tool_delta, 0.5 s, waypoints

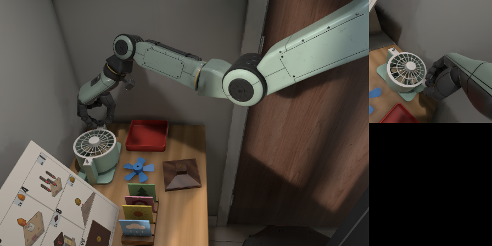R -270 562 667, 0 100 1, -98 0 -20, 25, tips 19 34 149, 31 78 150, 8 79 150, -14 49 76. Base. Camera 1426, 0 65 76, 100 0 0

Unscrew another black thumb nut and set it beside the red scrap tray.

R500500500500500511501t500500500i500500500m500499500r500500504 B500500500
